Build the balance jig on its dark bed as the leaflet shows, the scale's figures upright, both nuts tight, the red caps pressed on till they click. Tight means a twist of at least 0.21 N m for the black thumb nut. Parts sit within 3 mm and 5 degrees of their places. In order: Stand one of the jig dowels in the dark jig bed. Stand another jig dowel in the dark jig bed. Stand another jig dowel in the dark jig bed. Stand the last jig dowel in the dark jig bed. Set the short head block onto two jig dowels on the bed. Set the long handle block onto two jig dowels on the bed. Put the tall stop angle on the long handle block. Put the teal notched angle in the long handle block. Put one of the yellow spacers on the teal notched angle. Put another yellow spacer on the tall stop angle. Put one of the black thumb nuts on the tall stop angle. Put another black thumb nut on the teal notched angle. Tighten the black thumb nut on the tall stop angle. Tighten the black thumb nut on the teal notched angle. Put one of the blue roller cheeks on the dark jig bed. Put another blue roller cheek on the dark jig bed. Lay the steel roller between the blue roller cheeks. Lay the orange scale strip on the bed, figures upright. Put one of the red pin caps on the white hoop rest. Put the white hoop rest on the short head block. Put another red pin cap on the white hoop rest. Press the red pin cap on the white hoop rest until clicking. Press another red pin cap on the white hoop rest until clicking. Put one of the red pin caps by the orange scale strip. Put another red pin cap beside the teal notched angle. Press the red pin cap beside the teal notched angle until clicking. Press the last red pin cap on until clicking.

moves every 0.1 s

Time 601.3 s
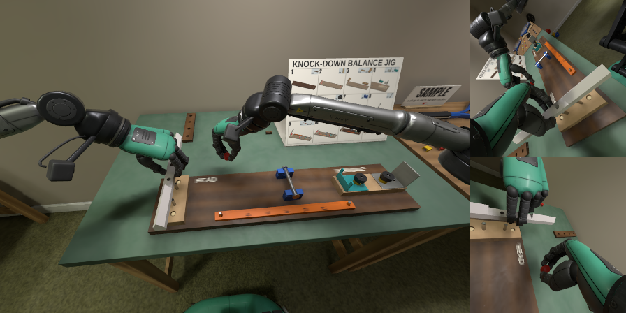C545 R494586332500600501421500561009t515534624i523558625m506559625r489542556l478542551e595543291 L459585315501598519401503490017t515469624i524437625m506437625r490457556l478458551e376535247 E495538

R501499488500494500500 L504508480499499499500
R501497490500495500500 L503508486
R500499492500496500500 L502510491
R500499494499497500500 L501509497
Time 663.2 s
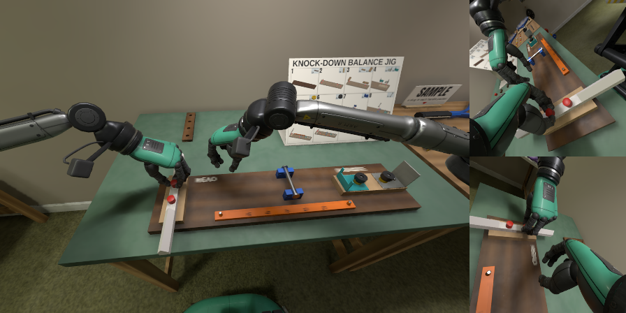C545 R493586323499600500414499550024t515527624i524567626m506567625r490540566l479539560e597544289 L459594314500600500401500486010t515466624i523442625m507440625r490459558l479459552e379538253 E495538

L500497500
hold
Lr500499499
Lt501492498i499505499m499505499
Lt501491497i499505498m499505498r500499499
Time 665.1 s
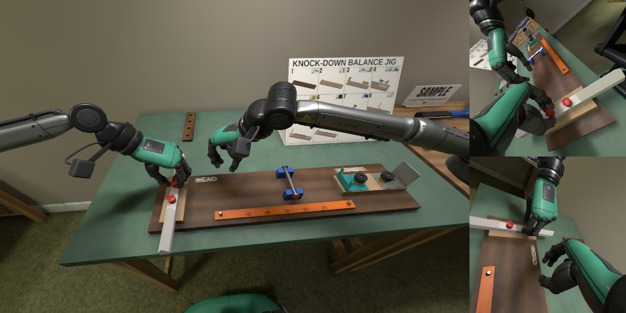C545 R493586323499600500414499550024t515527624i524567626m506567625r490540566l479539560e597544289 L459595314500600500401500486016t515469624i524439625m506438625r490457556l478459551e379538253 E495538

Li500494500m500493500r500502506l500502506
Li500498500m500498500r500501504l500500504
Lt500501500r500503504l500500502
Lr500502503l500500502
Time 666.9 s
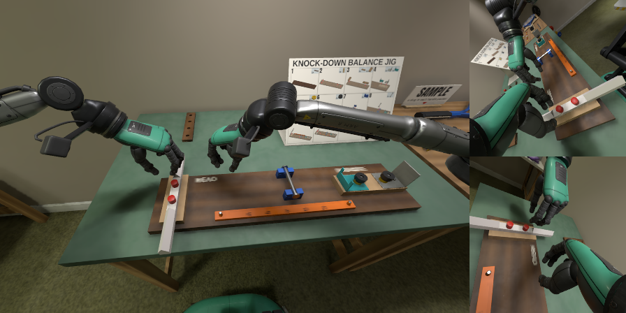C545 R493586323499600500414499550024t515527624i524567626m506567625r490540566l479539560e597544289 L456584316500600500402500480026t515474624i524433625m506432625r490460566l479461560e377536250 E495538

L483490508500493500500
L483490508500493500500m500499500
L484491508500493500500
L486491507500494500500
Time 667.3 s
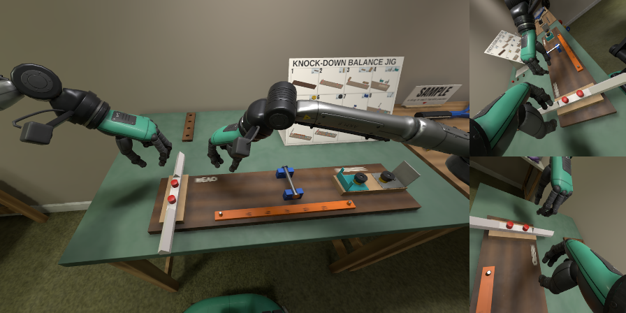C545 R493586323499600500414499550024t515527624i524567626m506567625r490540566l479539560e597544289 L448580319500600500404500470028t515475624i524432625m506431625r490460566l479461560e376535247 E495538

L489493505500495500500
L492495504500496500500
hold
L499499501
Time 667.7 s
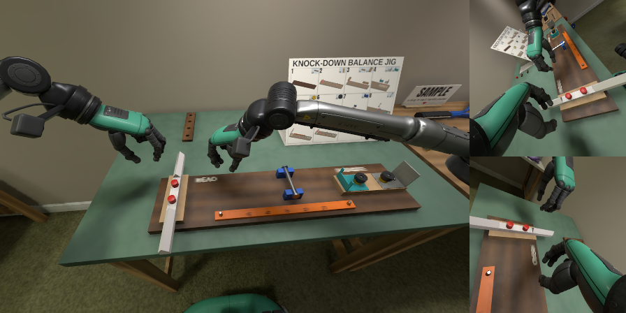C545 R493586323499600500414499550024t515527624i524567626m506567625r490540566l479539560e597544289 L445578321500600500406500465028t515475624i524432625m506431625r490460566l479461560e376535246 E495538

hold
hold
L503501497500501500500t500501500i500499500
L506503495500503500500i500498500m500499500e500497500
L509505492500504501500
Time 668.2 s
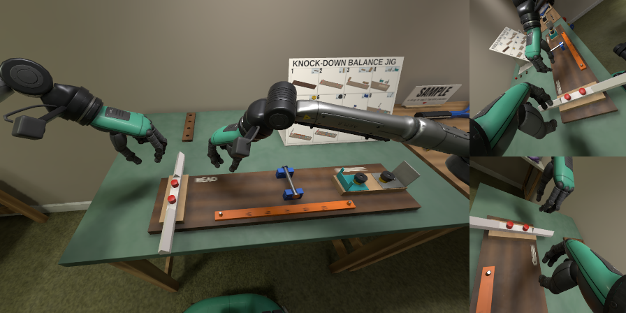C545 R493586323499600500414499550024t515527624i524567626m506567625r490540566l479539560e597544289 L446578321500600500406500466029t515475624i524431625m506431625r490460566l479461560e376534246 E495538

L510506491500505501500t500502500m500498500
L511507490500505500500
L512507490500505500500i500499500
L512507490500506500500
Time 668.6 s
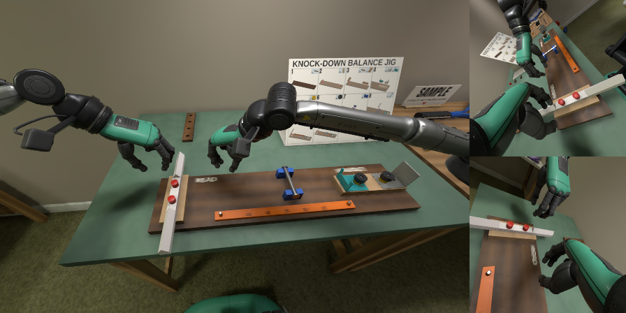C545 R493587323499600500414499550024t515527624i524567626m506567625r490540566l479539560e597544290 L450581317499600500404500473032t515477624i524430625m506429625r490460566l479461560e376535247 E495538

L512508490500506500500t500501500i500498500m500499500
L512508490500506500500
L512507490499506500500t500502500m500498500
L513507489499506500500
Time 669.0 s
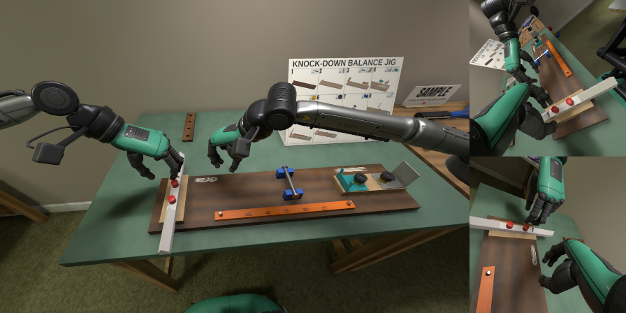C545 R493587323499600500414499550024t515527624i524567626m506567625r490540566l479539560e597544290 L456585312499600500402499483035t514478624i524428625m506428625r490460566l479461560e377536248 E495538

L512508489500505500500i500499500
L510510491500504500500
L507512494500504500500
L504515497
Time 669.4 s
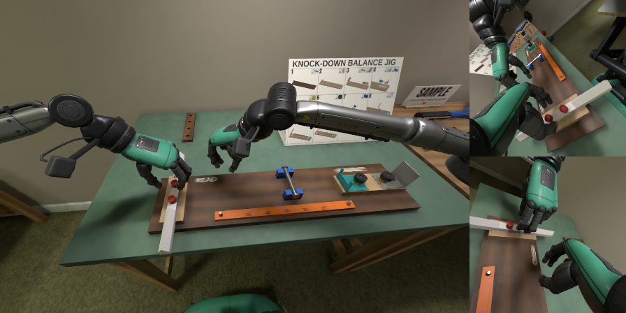C545 R493587323499600500414499550024t515527624i524567626m506567625r490540566l479539560e597544290 L460589309499600500401499489037t514479624i524427625m506427625r490460566l479461560e377537250 E495538

L501517499t501500500i499501500
L500515500
L499513500
L499510500t500496500i500502500m500502500r500500499l500500499
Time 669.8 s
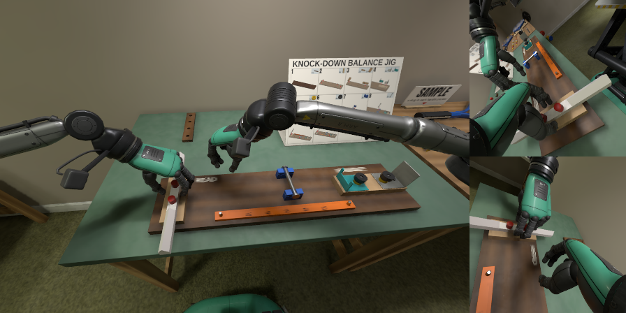C545 R493587323499600500414499550024t515527624i524567626m506567625r490540566l479539560e597544289 L460596308499600500401499490036t515479624i523428625m506427625r490460566l479461560e378539250 E495538

L500508500t500499500i501500500m500501500r500499500l500501500
Lt500497500i500502500m500502500l500500499
Lt500502500i500499500m501500500r500500501l500500501
hold
Lm500499500
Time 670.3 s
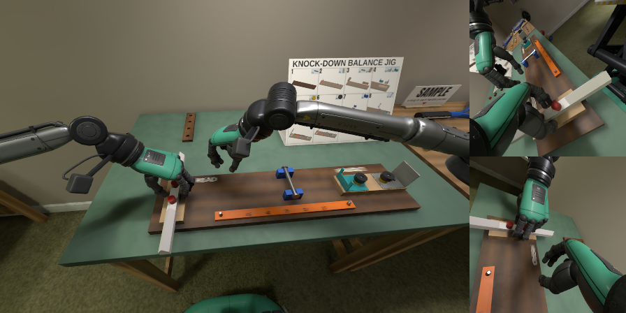C545 R493587323499600500414499550024t515527624i524567626m506567625r490540566l479539560e597544289 L460598308499600500401499490033t515477624i524429625m506429625r490460566l479461560e378540251 E495538

Lt500498500i500503500m500503500
Lt500492500i500505500m500505500
Lt500490500i500505500l500500499
Lt500496500i500505500m500505500
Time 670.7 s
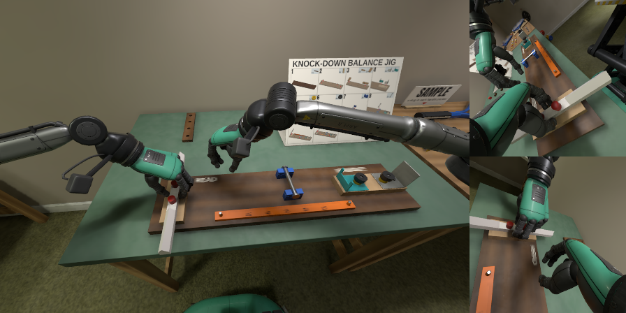C545 R493587323499600500414499550024t515527624i524567626m506567625r490540566l479539560e597544289 L460598308499600500401499490023t515471624i524433625m507433625r490460566l479461560e378540251 E495538

Lt500497500i500505500m500505500
Lt500501500i500501500m499500500
Lt501493498i500503499m499502499r500500499l500500499
Lt501485496i499506498m499505498r500500497l500500497
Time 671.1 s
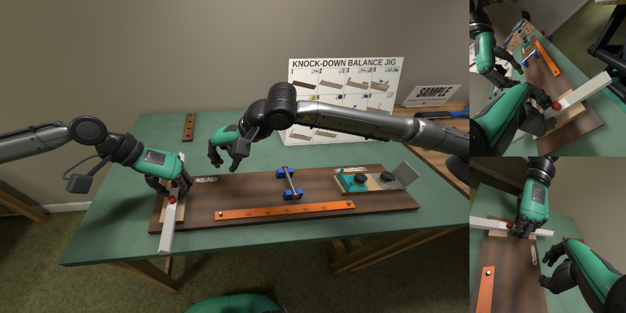C545 R493587323499600500414499550024t515527624i524567626m506567625r490540566l479539560e597544289 L460598308499600500401499490019t515470624i524435625m506435625r490460566l478461559e378540251 E495538

Lt502481494i499509497m500508497l501500497
Lt501483495r500500497
Lt501483495i499510497m500509497r500500497l501499498
Ll501499498
Lr500500497l500500498
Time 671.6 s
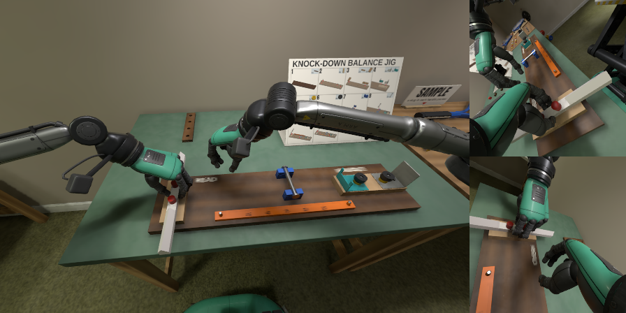C545 R493587323499600500414499550024t515527624i524567626m506567625r490540566l479539560e597544289 L460598308499600500401499490017t515468624i524436625m506436625r490460561l479460555e378540251 E495538

Lr500500497l500500498
hold
Lt501485495i498508498m500507497r500499497l500499498
L500500499t501486495l500499498
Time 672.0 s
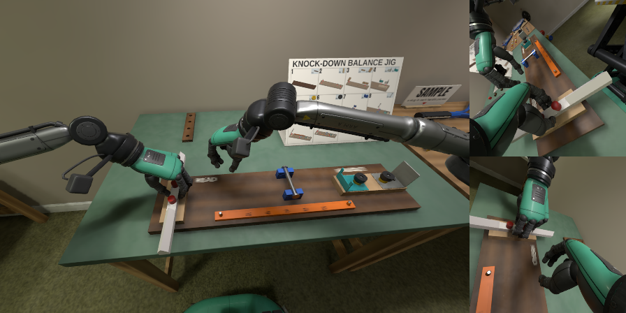C545 R493587323499600500414499550024t515527624i524567626m506567625r490540566l479539560e597544289 L460598308499600500401499490017t515468624i524436625m506436625r491460558l479459553e378540251 E495538

Lt501486496i499507498
Lt501487496r499499499l500499499
L500500499t501486496
Lr499499499
L500500499r500499499
L501500498e499496499
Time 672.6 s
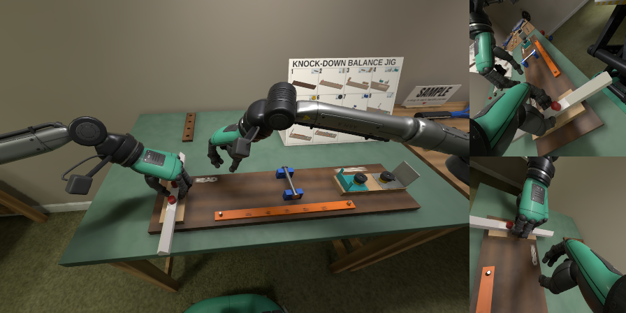C545 R493587323499600500414499550024t515527624i524567626m506567625r490540566l479539560e597544289 L460598308499600500401499490017t515469624i524437625m507436625r490458556l478458551e378540250 E495538

L501500498500499500500
hold
L500500499
hold
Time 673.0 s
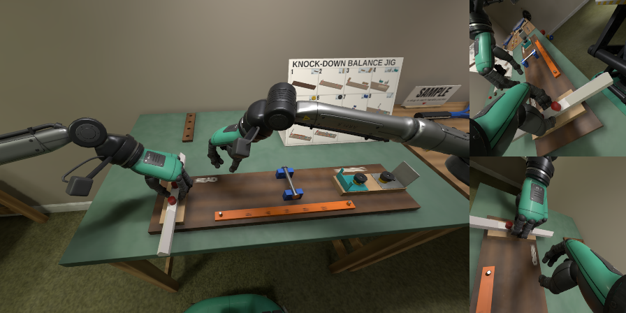C545 R493587323499600500414499550024t515527624i524567626m506567625r490540566l479539560e597544289 L460598308499600500401499489017t515469624i524437625m507436625r490458556l478458551e377539250 E495538

hold
Lt502489497i499505499m499505498r500499500
Lt501496499i500502499m500502499
Lt500501500i500499500m500499500r500501500
Lt500501500i500499500r500501500
Lt500502500i500498500m500498500
Lt500502500i500497500m500498500
Lt500507500i500494500m500494500r500500501l500501501
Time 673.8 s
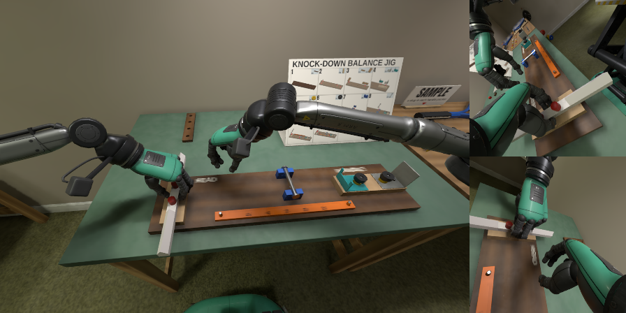C545 R493587323499600500414499550024t515527624i524567626m506567625r490540566l479539560e597544290 L460598308499600500401499489022t515471624i524434625m506434625r490458556l478458551e377539250 E495538

Lt500507500r500502503l500500503
Li500496500r500501506l500501503
Ll501503504
Lr500500503l501502505
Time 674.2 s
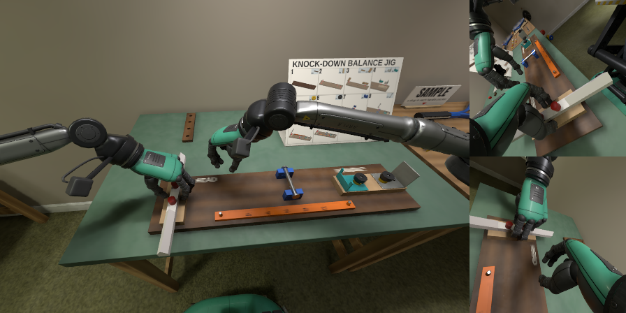C545 R493587323499600500414499550024t515527624i524567626m506567625r490540566l479539560e597544290 L460598308499600500401499489034t515478624i524429625m507429625r490460561l478459554e377539250 E495538

Lr500500502l500500503
Lr500500502l500499503
Lr500500502l500500502
Lr500500502
Lr500500502
hold
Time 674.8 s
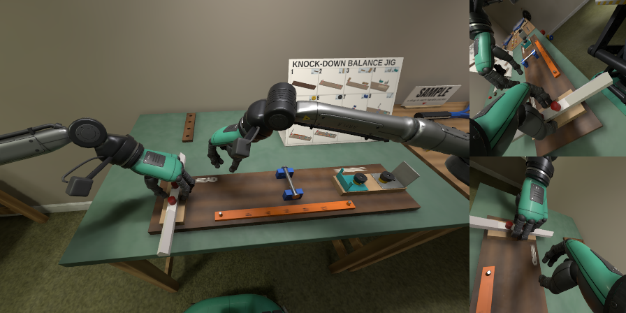C545 R493587323499600500414499550024t515527624i524567626m506567625r490540566l479539560e597544290 L460598308499600500401499489035t515478624i524428625m507428625r490460565l479461559e377539250 E495538

L500499500
L500495500
L500489500
L500484500
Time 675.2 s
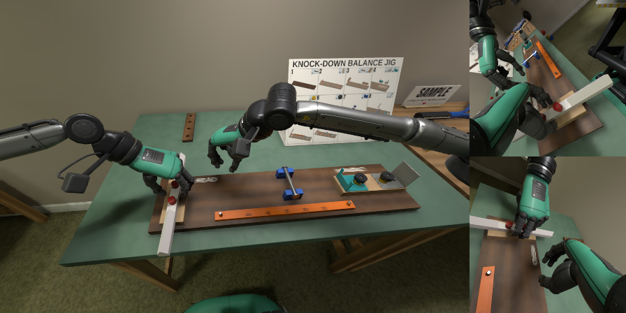C545 R493587323499600500414499550024t515527624i524567626m506567625r490540566l479539560e597544289 L460595308499600500401499489035t515478624i524428625m507428625r490460566l479461559e377538250 E495538

L500481500
L499479501500499500500
L496479503500497500500
L492482508500493499500
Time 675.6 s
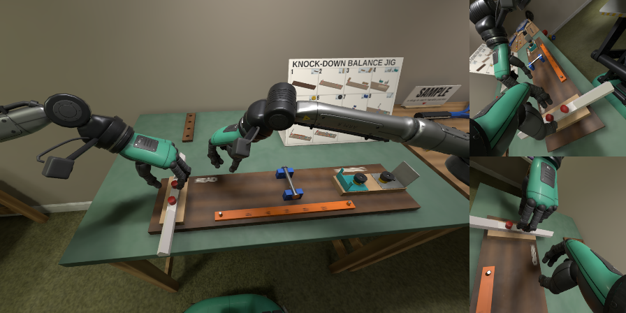C545 R493587323499600500414499550024t515527624i524567626m506567625r490540566l479539560e597544290 L459587309499600500401499486035t515478624i524428625m507428625r490460566l479461559e377536249 E495538

L489486512500489499500
L487488514500487500500
L486489514500487500500
L486489514500487500500
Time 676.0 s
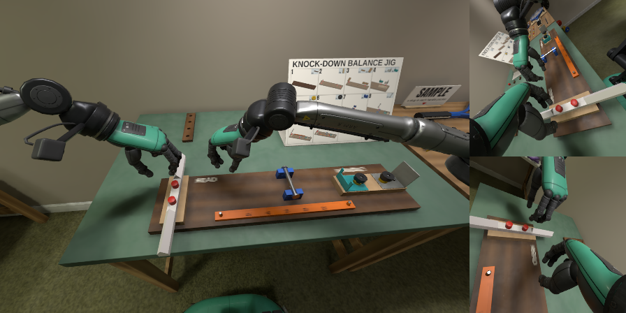C545 R493587323499600500414499550024t515527624i524567626m506567625r490540566l479539560e597544290 L454582315500600500405500468035t515478624i524428625m507428625r490460566l479461559e376535246 E495538

L486489514500487500500
L488490513500489500500
L489492512500490500500
L492494509500492500500
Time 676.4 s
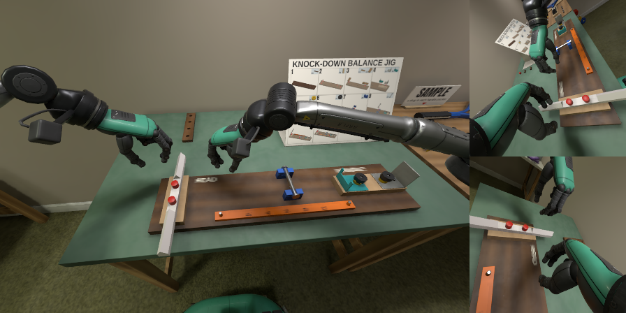C545 R493587323499600500414499550024t515527624i524567626m506567625r490540566l479539560e597544290 L449578320500600500411500454035t515478624i524428625m507428625r490460566l479461559e375534245 E495538

L494495506500494500500
L497496504
hold
hold
hold
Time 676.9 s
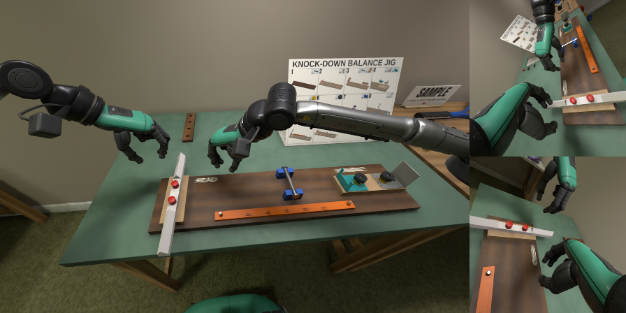C545 R493587323499600500414499550024t515527624i524567626m506567625r490540566l479539560e597544290 L448577321500600500414500450035t515478624i524428625m507428625r490460566l479461559e375534245 E495538

B502500500
B508500500
B517499500
B526499500
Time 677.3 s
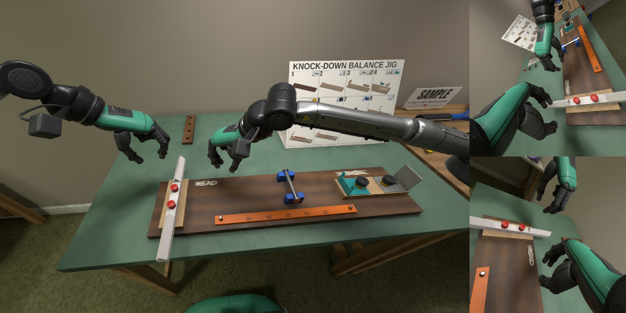C545 R493586323499600500414499550024t515527624i524567626m506567625r490540566l479539560e597544289 L448577322500600500414500450035t515478624i524428625m507428625r490460566l479461559e375534245 E495538

B531499500
B533499500
B531499500
B526500500
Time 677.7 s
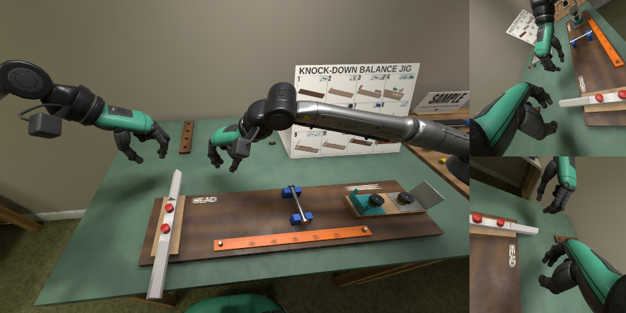C545 R493587323499600499414500550024t515527624i524567626m506567625r490540566l479539560e597544287 L448577321500600499414500450035t515478624i524428625m507428625r490460566l479461559e375534243 E495538

B518500500
L500499497 B510500500
hold
hold
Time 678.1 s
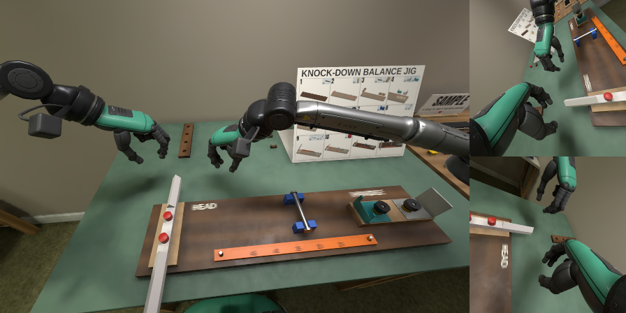C545 R493587323499600500414499550024t515527624i524567626m506567625r490540566l479539560e597544289 L448577321500600500414500450035t515478624i524428625m507428625r490460566l479461559e375534245 E495538

hold
hold
hold
R502500506500504500500
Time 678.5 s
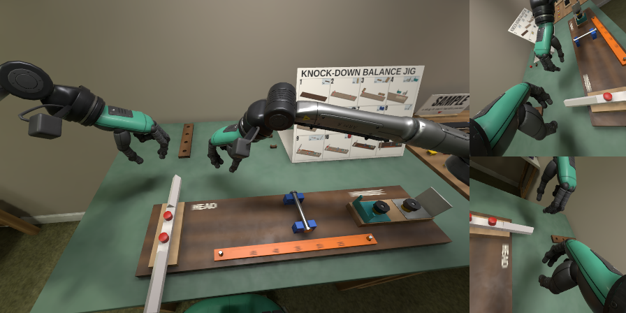C545 R493587323499600500414499551024t515527624i524567626m506567625r490540566l479539560e597544289 L448577321500600500414500450035t515478624i524428625m507428625r490460566l479461559e375534244 E495538

R505500511500508500500t500499500m500501500
R507501516500512500500
R508502520500515500500i500501500
R508502523500516500500
